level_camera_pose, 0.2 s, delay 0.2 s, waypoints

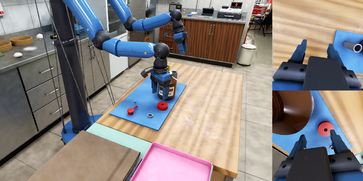R 124 499 833, 5 100 1, 58 -2 -81, 70. L 308 395 1192, 30 94 -17, -48 0 -88, 60. Base. Camera 578, 0 50 87, 100 -1 0
R531625458505600501558498419070 L577599548530594483452500412060 B500500500

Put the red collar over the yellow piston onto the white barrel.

R535631452500600500565500424070
